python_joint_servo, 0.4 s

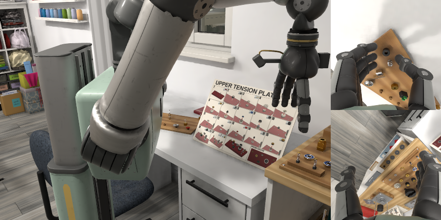R joints 155 18 -123 94 -84 59 60, 467 -131 376, 0 0 -100, 0 100 0, 126, tips 0 -75 145, 23 74 147, 0 74 147, -23 74 147. L joints 29 125 -125 70 1 50 -80, -127 816 45, 0 0 -100, 88 47 0, 36, tips 0 28 144, 23 -26 146, 0 -26 146, -23 -26 146. Torso joints 565. Base. Camera 261 -788 629, -12 93 -35, 99 11 -4
right.servo_j([2.697, 0.317, -2.153, 1.634, -1.462, 1.029, 1.043])
right.gripper.move(0.126)
right.move_thumb(0.000, -0.075, 0.145)
right.move_index(0.023, 0.074, 0.147)
right.move_middle(0.000, 0.074, 0.147)
right.move_ring(-0.023, 0.074, 0.147)
left.servo_j([0.506, 2.175, -2.178, 1.217, 0.019, 0.875, -1.399])
left.gripper.move(0.036)
left.move_thumb(0.000, 0.028, 0.144)
left.move_index(0.023, -0.026, 0.146)
left.move_middle(0.000, -0.026, 0.146)
left.move_ring(-0.023, -0.026, 0.146)
torso.move(0.565)
base.move(0.000, 0.000, 0.000)

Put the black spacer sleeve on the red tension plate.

left.servo_j([0.528, 2.155, -2.195, 1.202, 0.019, 0.866, -1.397])
left.move_index(0.023, -0.025, 0.146)
